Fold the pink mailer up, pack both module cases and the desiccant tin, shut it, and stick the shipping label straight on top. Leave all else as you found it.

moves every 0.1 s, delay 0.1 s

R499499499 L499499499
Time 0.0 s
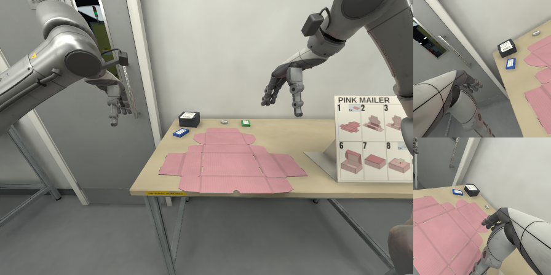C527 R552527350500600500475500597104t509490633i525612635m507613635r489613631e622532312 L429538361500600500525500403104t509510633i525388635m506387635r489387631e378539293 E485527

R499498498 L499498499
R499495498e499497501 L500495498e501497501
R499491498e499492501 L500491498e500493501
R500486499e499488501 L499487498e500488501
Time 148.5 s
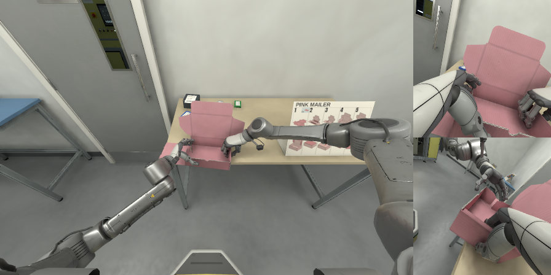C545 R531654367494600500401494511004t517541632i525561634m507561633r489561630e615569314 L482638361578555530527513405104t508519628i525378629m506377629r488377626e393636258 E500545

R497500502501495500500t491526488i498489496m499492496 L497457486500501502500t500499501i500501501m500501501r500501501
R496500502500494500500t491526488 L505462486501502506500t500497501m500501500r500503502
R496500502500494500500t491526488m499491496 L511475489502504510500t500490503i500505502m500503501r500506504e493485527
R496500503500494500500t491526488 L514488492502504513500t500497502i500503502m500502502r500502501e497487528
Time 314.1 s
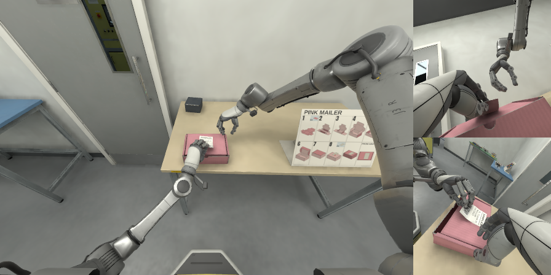C545 R522629385507600493402508517030t515528634i525573636m506574635r489574631e583530329 L498635365540543581500588453000t518454634i523443635m506442635r488441630e418647251 E500545

R450516501e465521512 L499499499t499473487i499519491r500501500
R457517500e468522510 Lt499473487i500520491m500507497
R475517499 Lt499473487i498519491r500501500
R492514499 L500499500499500500500t499482492i498512495m500505498
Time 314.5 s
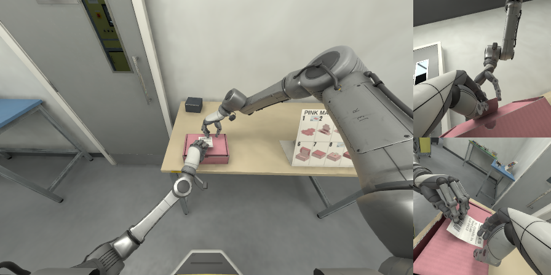C545 R504636386507599492402508517030t515528634i525573636m506574635r489574631e572537333 L498635365540543581500588453000t518454633i524443635m506443635r488442630e418647251 E500545

R501508499 L501498501497500500500t500496499i499503499m500501500r500500501
R502502496 L502496501495500500500t500499500i498499500m500500499r500499500
R502496491500501500500i500502500 L502496502494500500500t500500499
R502493485m500502501 L501496502495500500500t500499499e520504494
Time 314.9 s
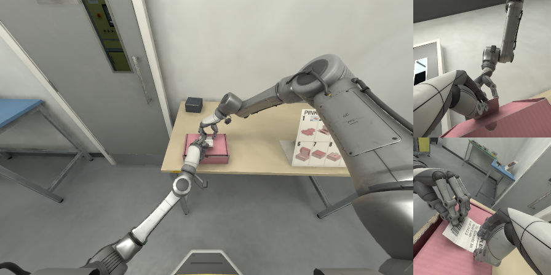C545 R503638386506600493402507517029t515528634i525573636m506573634r489574631e572538333 L498635366540547579500586449000t518455634i524442636m506442635r488442630e426649248 E500545

R501499484m500501501 L500495502495500500500r500499500e507501503
R500507485 L500497499495500501500t500502500i500498500m499497500r500497500
R500507491 L500500494t499506500i500493499m499493500r500493500e494499504
Ri500501500 L500501488t498510500i500489499m500490501r500490501e494499497
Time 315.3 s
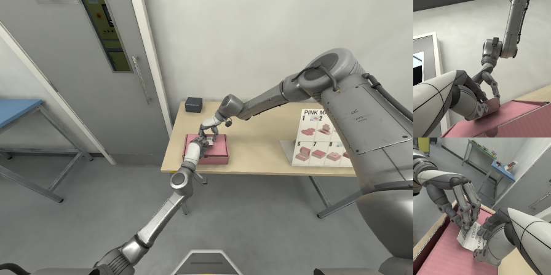C545 R503638380506600493402507518029t515528634i525573635m506573635r489574631e575536332 L498634366540553575499582442005t517460634i524439635m506439634r488438630e426649248 E500545

L500501485500499500500t498510500i501492500r500491501e496500492
R501503498 L501500485t499507500r500495501e497501491
Rm500502501 L500500485t500502500r500499501
Rm500503501 L500500487t500498500
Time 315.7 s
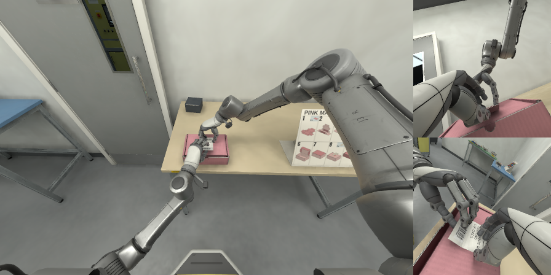C545 R503638380506600493402507518029t515528634i525573635m506572634r489574631e575536332 L498635361539553575500582442023t515470634i525431635m506432635r488430631e424650244 E500545

Lr500501500
Rm500503502 L500500497
Rm500503502
Rm501504502
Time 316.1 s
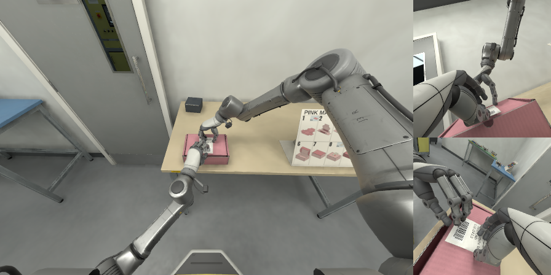C545 R503638380506600493402507518029t515528634i525574635m506572634r489574631e575536332 L498635359539553575500582442020t516468634i525431635m506432635r488431631e424650242 E500545

Ri500500501
Rm501504503
Rm500505503
L500500500
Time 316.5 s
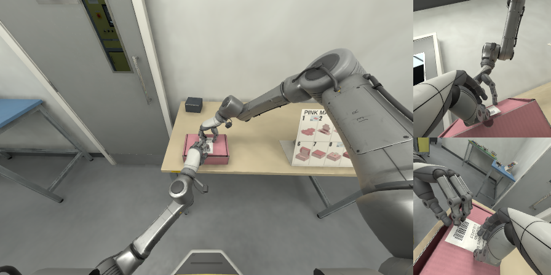C545 R503638380506600493402507518029t515528634i525573636m507572635r489574631e575536332 L498635359539553575500582442020t516468634i525431635m506432635r488431631e424650242 E500545

Ri500501500
hold
Rm500506503
L500499499
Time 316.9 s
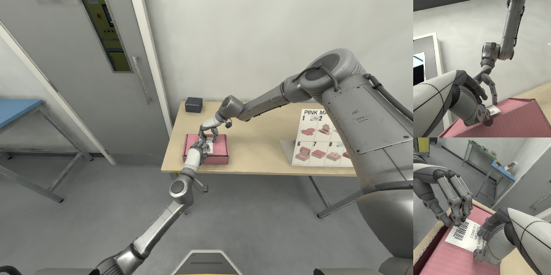C545 R503638380506600493402507518029t515528634i525573636m506572635r489574631e575536332 L498635359539553575500582442020t516468634i525431635m506432635r488431631e424650243 E500545

L493496489
Rm500507503 L484492476
R501503490 L471489474e471495479
R501504479 L462488484e463491487
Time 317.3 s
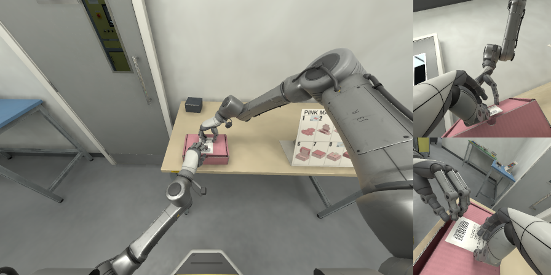C545 R503638379506600494402507518030t515528634i525574636m506573635r489574631e575535332 L492633352539553575500582442020t516468634i525431635m506432635r488431631e418649236 E500545

R501504471 L456487493e460488493
R501504469i500500499m501506502 L455486496e461487494
R502505468 L456486496e462486492
R502505468 L456487496e465485491
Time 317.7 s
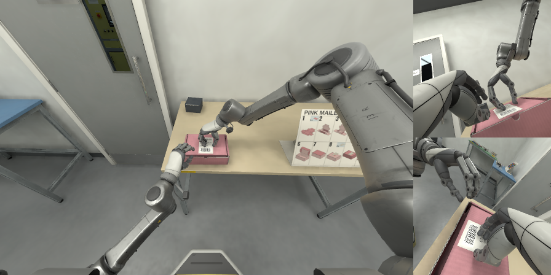C545 R503638370506600494402507518031t515528634i525574635m506575635r489574631e580532330 L477628350539553575500582442020t516468634i525431635m506432635r488431631e401643233 E500545

R502504476 L468490497e476488493
Rm501504502
hold
Rm501503502 L502500500
